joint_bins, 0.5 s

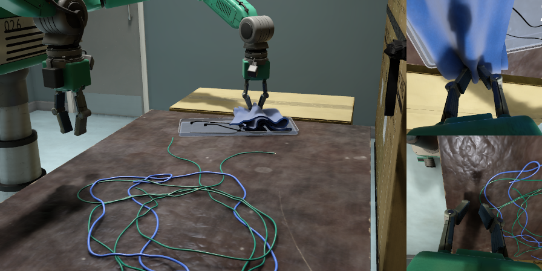R joints 128 42 48 134 -79 -62 -1, 350 -229 121, 0 0 -100, 99 -17 0, 22. L joints 106 31 50 77 -67 -63 -36, 607 303 41, 0 -1 -100, -95 -31 0, 14. Torso joints 363. Base. Camera 858 -977 396, -29 90 -32, 95 30 -2

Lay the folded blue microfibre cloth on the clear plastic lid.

128 128 128 128 128 128 128 48 128 128 128 128 128 128 128 114 128 128 128 128
